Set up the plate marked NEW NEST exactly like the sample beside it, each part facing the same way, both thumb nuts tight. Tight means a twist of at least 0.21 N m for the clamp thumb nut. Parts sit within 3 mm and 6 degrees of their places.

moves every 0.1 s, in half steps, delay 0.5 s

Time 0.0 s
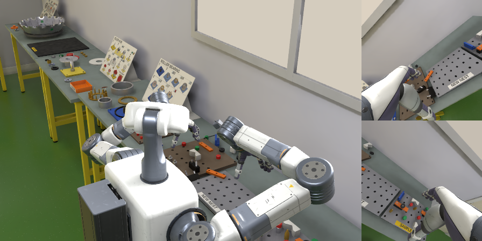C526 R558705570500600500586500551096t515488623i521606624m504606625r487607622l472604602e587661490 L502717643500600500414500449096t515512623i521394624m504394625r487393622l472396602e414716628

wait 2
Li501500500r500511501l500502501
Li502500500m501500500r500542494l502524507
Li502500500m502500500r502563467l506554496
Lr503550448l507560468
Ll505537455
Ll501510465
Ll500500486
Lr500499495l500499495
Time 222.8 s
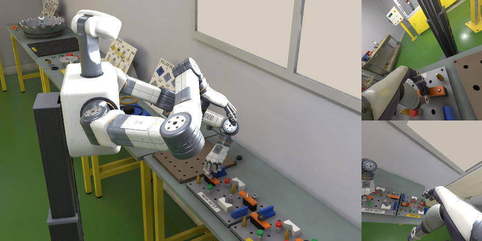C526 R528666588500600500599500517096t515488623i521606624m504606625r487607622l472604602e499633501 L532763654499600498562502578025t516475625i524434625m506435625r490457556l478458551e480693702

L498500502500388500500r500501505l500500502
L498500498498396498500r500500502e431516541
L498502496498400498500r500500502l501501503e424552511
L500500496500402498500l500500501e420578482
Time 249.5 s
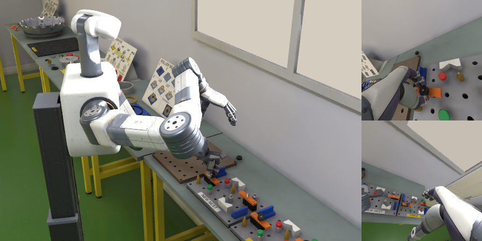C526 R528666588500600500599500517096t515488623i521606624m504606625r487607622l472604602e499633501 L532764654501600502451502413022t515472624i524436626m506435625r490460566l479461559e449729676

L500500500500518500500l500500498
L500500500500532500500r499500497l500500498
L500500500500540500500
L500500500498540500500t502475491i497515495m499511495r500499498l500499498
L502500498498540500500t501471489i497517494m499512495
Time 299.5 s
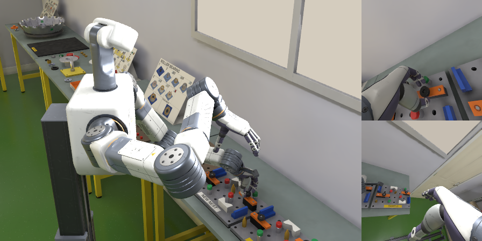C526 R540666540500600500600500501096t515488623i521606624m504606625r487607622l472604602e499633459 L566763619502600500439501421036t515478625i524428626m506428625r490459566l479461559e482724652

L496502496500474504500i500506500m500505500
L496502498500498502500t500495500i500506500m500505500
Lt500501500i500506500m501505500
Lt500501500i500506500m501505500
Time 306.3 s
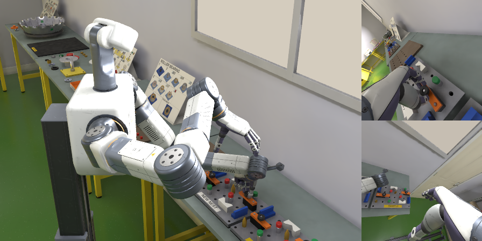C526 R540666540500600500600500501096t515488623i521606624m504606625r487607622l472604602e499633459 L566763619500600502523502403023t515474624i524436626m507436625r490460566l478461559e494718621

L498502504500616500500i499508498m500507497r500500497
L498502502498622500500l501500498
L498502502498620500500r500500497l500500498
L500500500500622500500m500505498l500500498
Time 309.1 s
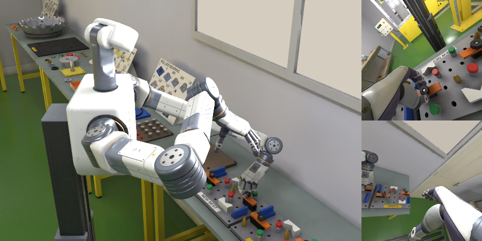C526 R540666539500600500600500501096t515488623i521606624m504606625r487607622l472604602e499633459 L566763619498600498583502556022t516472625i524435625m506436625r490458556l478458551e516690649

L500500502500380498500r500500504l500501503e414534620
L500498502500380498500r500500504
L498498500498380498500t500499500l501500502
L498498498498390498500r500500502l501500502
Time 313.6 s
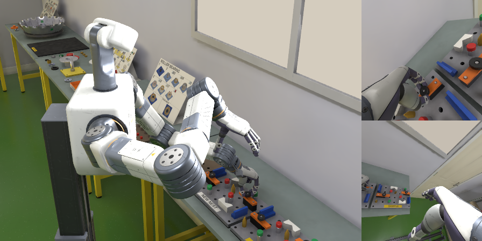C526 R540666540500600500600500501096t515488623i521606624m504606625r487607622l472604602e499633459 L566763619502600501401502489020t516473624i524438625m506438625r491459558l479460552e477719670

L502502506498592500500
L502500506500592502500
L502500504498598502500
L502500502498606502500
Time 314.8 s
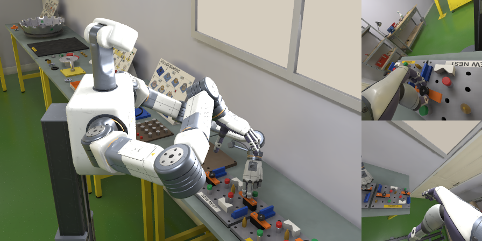C526 R540666540500600500600500501096t515488623i521606624m504606625r487607622l472604602e499633459 L566764619500600498542501591020t515472624i524438625m506437625r490458556l478459551e506696666

L502500502500480500500t500504500i499495500m500495500
L500500502502448500500t500507500i500491500m500491500r500502503l500501503
L500502500500414500500t500503500i499491499r500502506
L500500500500388500500i500496500m500496500r500500505l501503504
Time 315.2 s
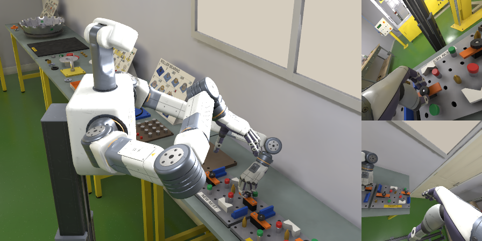C526 R540666539500600500600500501096t515488623i521606624m504606625r487607622l472604602e499633459 L566764619499600499583502556022t515474624i524437626m506437625r490458556l478459551e516690648

L500498502500380500500r500500503l501501505e416534622
L498498502500380500500r500500502
L498498502498380500500r500500502
L500498498498388498500r500500502l500500502
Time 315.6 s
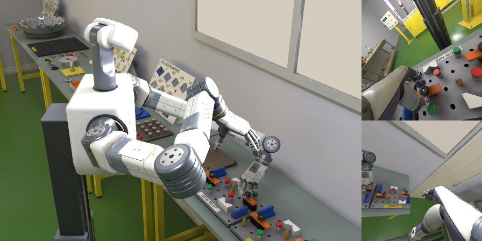C526 R540666540500600500600500501096t515488623i521606624m504606625r487607622l472604602e499633459 L566764619499600499570501572034t515479624i524429626m506430625r490459558l478459553e515691652

L500498498498398498500r500500502e429524549
L500500498498406498500r500500502e440532525
L500502500500408498500
L502500500500408498500
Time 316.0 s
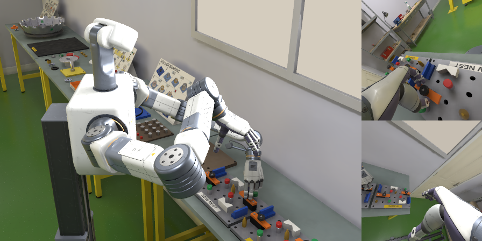C526 R540666540500600500600500501096t515488623i521606624m504606625r487607622l472604602e499633459 L566764619499600500491500600036t515479624i524427626m506427625r490459563l479461558e497698678

L502500498500402498500e458554475
L502500498500394498500
L502500498502386498500
L502498500502382498500
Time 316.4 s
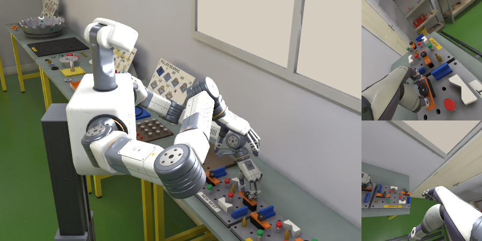C526 R540666540500600500600500501096t515488623i521606624m504606625r487607622l472604602e499633459 L566764619500600499438501579036t515479624i524427626m506427625r490459565l479461560e487702684

L502498500502380500500
L500500502502378500500e516548380
L500500500504378500500
L500500500504380500500
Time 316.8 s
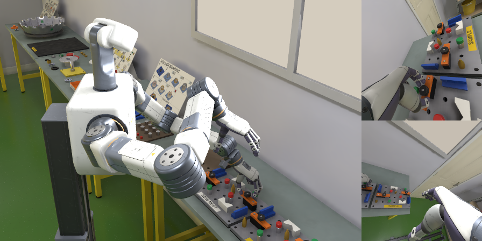C526 R540666540500600500600500501096t515488623i521606624m504606625r487607622l472604602e499633459 L566764619501600499403501526036t515479624i524427626m506427625r490459566l479461560e479711681

L500500498502380502500e549500371
L500500500502380502500
L500498498502390502500
L498500496502404502500e556464415
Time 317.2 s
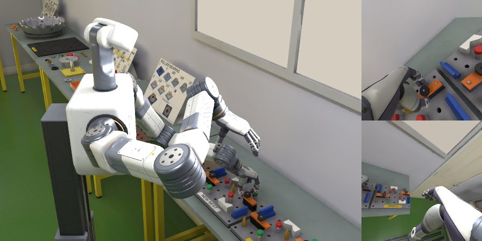C526 R540666540500600500600500501096t515488623i521606624m504606625r487607622l472604602e499633459 L566764619502600500419501442036t515479624i524427626m506427625r490459566l479461560e479724656

L500498498502414502500i500502500e544464413
L498498500502438502500t500496500i500506500m501505500e527472425
hold
L496502498502496502500t500496500i500506500m500505500
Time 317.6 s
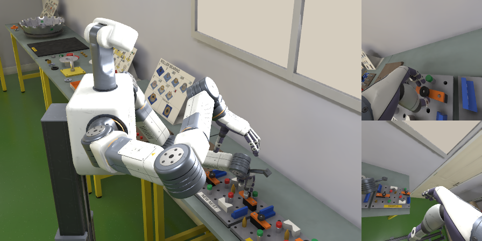C526 R540666540500600500600500501096t515488623i521606624m504606625r487607622l472604602e499633459 L566764619501600500474501404036t515479624i524427626m506427625r490459566l479461560e486724639

Lt500497500i500506500m500505500
L500500500500502500500t499497500i500506500m500505500
Lt499501500i500501499m500505500
Li500500499m500505500
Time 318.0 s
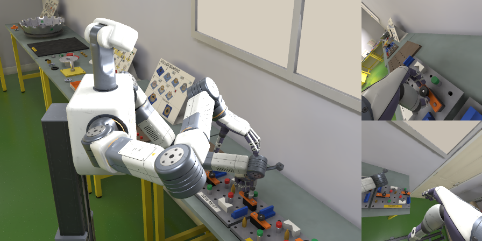C526 R540666540500600500600500501096t515488623i521606624m504606625r487607622l472604602e499633459 L566763619500600501523501403031t515477624i524431626m506430625r490459566l479461560e494718622

L500500500500510500500t500496499i499504499m500501499e498506514
L502500500500548500500t501490498i499507499m500503498r500500498l500500498e485520566
L502502500500590500500r500500497l501500497e468532605
L498502502500614500500t500491498m500504498
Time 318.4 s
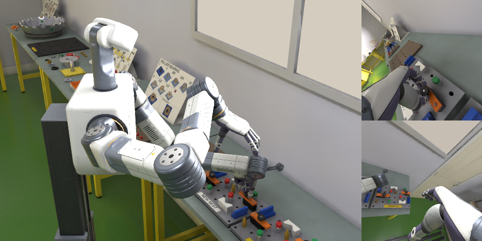C526 R540666540500600500600500501096t515488623i521606624m504606625r487607622l472604602e499633459 L566763619500600502523502403024t515475624i524436626m507436625r490459566l479461560e494718621

L498502502498620500500t500490498i499506499m500505499r500500497l501499497
L498502502498620500500t500488497i499507498m499505498r500500497
L500502500500622500500t500487497l500500498
L498502500500620500500t500486496i499508497r500500497l500500498
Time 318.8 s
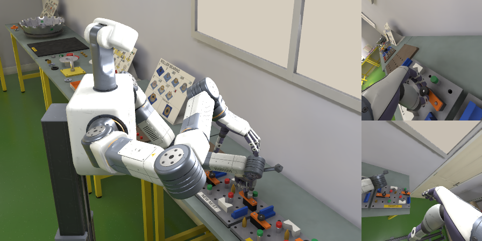C526 R540666539500600500600500501096t515488623i521606624m504606625r487607622l472604602e499633459 L566763619500600502505502400021t515474624i524438625m507437625r490459565l479461559e493719625

L498502502500622500500m500505498l500500498
L498502502498622500500r500499497l500499498e486448622
L500502502498620500500t499488497l500499498
L500502502498616502500
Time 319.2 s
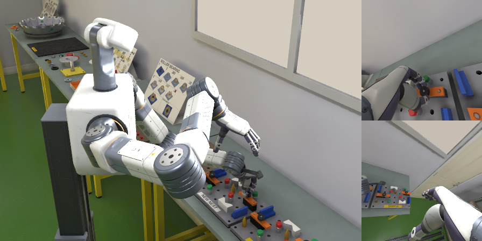C526 R540666540500600500600500501096t515488623i521606624m504606625r487607622l472604602e499633459 L566763619501600501426502433020t516473624i524438626m506438625r490459561l479460555e481724653

L500502502498612502500r499499499l500499499
L500500504498604500500
L500500506498594500500
L502500506498592500500
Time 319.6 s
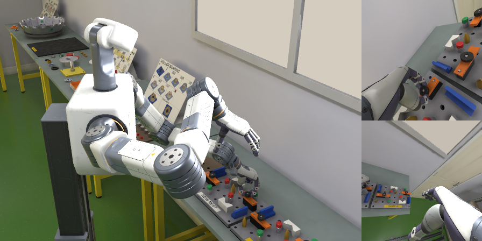C526 R540666540500600500600500501096t515488623i521606624m504606625r487607622l472604602e499633459 L566764619502600501400502506020t516472624i525438625m506437625r490459557l479459552e478716675

L502502504498592502500
L502500502498596500500
L502500502498604500500
L502500502498612500500
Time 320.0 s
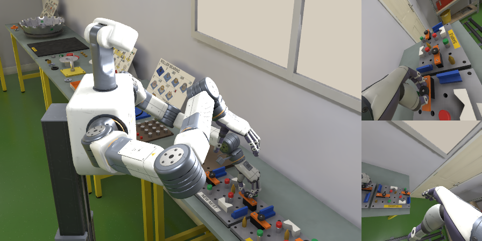C526 R540666540500600500600500501096t515488623i521606624m504606625r487607622l472604602e499633459 L566764618501600500427501569020t515472624i525438625m506437625r490458557l478458551e484703685

L502500502500618502500
L502500502500622502500
L502500500500620502500
L502500500500620500500t501489498m500505499r500499499e581448366
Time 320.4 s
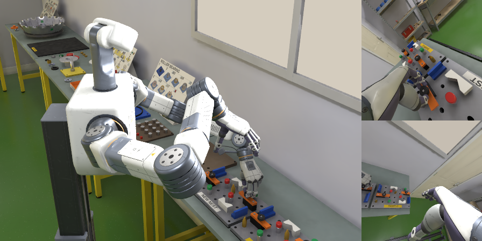C526 R540666540500600500600500501096t515488623i521606624m504606625r487607622l472604602e499633459 L566764619501600499481501598020t515472624i525438625m506437625r490458557l478458551e494700680

L502498502500588500500t500495499i499504499m500502499
Lt500500499i500499500m500499500r500501500
L502500502502504502500t499502500i500497500m500497500r500501500
L502500502502486502500t499504500i500496500m500495500
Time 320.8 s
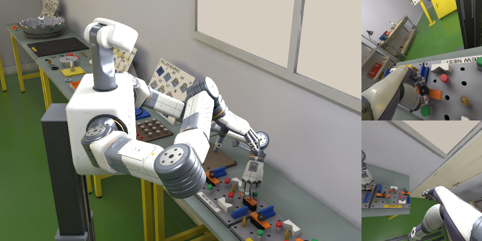C526 R540666540500600500600500501096t515488623i521606624m504606625r487607622l472604602e499633459 L566764619499600498556502583020t515472624i525438625m506437625r490458557l478458551e510695661

L500500500500454500500t500507500i500490500m500492500r500500503l500501501
L500502500500418500500t500504500i499492500r500501504l501502505
L498500502500390500500i499495500l500501503
L500498502500382500500r500501506e418534624
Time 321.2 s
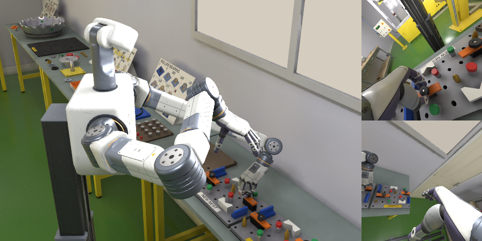C526 R540666539500600500600500501096t515488623i521606624m504606625r487607622l472604602e499633459 L566764619499600499582502556023t515474624i525436626m506435625r490458556l478458551e516689648

L500498502500378500500l501502503
L500498500498378498500r500500504l501502503
L498498498498386498500r500500502l501501503
L498498498498396498500i500501500e427526551
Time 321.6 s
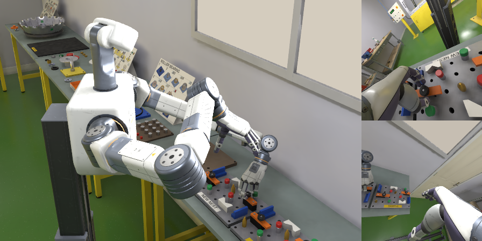C526 R540666540500600500600500501096t515488623i521606624m504606625r487607622l472604602e499633459 L566764619499600499550501587037t515479624i524427626m506428625r490459560l478460555e509695662

L500498498498404500500r500500501l500500501
L500500498500406498500l500500501e448534513
L502500498500408498500
L500500498500404498500l500499501
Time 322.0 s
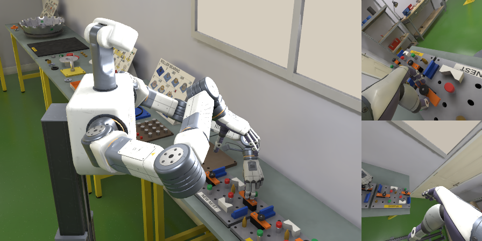C526 R540666540500600500600500501096t515488623i521606624m504606625r487607622l472604602e499633459 L566764619500600499483501599037t515479624i524427626m506428625r490460565l479462558e497698678

L502498498500394498500
L500498498502386498500
L502500500502382498500
L502500500502380500500
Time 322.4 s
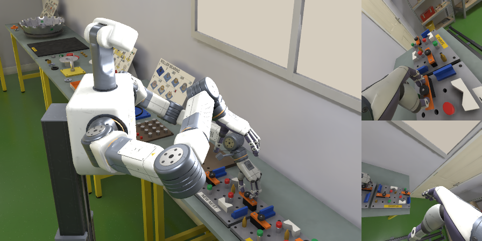C526 R540666540500600500600500501096t515488623i521606624m504606625r487607622l472604602e499633459 L566764619500600499428501570036t515479624i524428626m506428625r490460566l479462559e485702685

L500502500502378500500
L500502498502378500500
L498500498502378502500e539518371
L498500498502380502500
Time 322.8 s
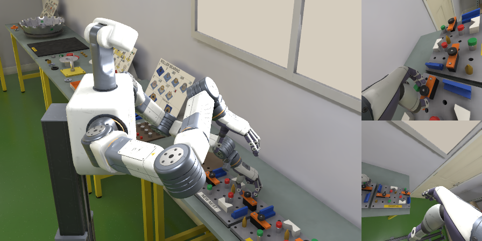C526 R540666540500600500600500501096t515488623i521606624m504606625r487607622l472604602e499633459 L566764619502600499400502498036t515479624i524428626m506427625r490460566l479461560e478717674

L498500498502380502500
L498500498504386502500
L498498498502398504500e558462409
L500498498502408502500e548460405
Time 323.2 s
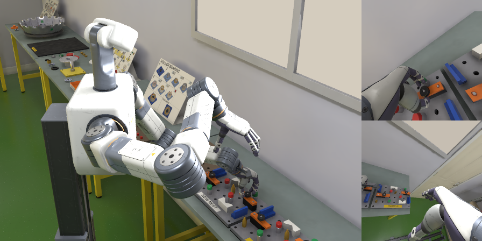C526 R540666540500600500600500501096t515488623i521606624m504606625r487607622l472604602e499633459 L566764619502600500424501435036t515479624i524428626m506427625r490460566l479461560e479724656

L500500498500434502500t500496501i500506500m501504501e528468417
L496502494500468502500
L496502498502494502500t500496500i500506500m500505500
L498500500t500495500i500506500m500506500
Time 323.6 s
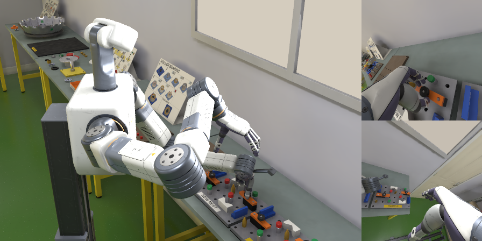C526 R540666540500600500600500501096t515488623i521606624m504606625r487607622l472604602e499633459 L566764619501600501499501400036t515479624i524428626m506427625r490460566l479461560e491721630

Lt500495500i500506500m500506500
Lt501500500i500501500m500506500
Lt500500499m500506499
L500500500500508500500t501493499i499505499m500502499
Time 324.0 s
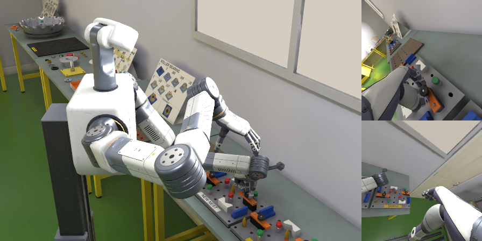C526 R540666540500600500600500501096t515488623i521606624m504606625r487607622l472604602e499633459 L566764619500600502528502404028t515475625i524434626m506432626r490460566l479461560e494717619

L502500500498544500500t501487497i499508498m500504498r500500497l500500498e485520558
L502500500498584500500t501486497l501500497e468536601
L498502502500612500500i499508498m499506498r500500497
L498502502500620500500t500486496m499506497r500500497l501499497e446532619
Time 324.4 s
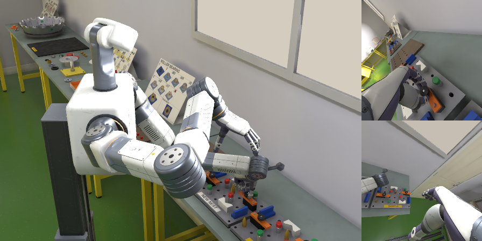C526 R540666540500600500600500501096t515488623i521606624m504606625r487607622l472604602e499633459 L566764619500600502527502404024t515475625i524436626m506437626r490460566l479461560e494717619

L498502500500622502500t500485496i498509497m500506497r500500497
L500502500500620502500t500484495r500500497l500500498
L500500500498620500500t499484496r500500497l500500498
L500500500498614500500t498488497i499507498m500504498
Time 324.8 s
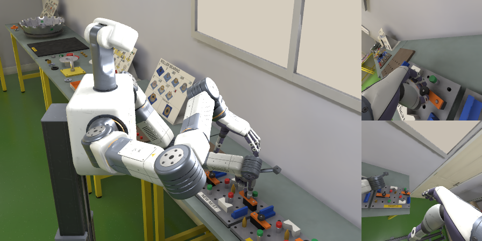C526 R540666540500600500600500501096t515488623i521606624m504606625r487607622l472604602e499633459 L566764619501600502483502401020t515473624i524438626m506437626r490460563l479461557e489723634

L500500500498576498500t498496500i500503500m500501500r500500501l500499500
Lt497502500i500499500m500498500l500500501
L500500498498498500500t496504500i500498500m500496501
L500500498500480500500t497505499i500496499m500494500
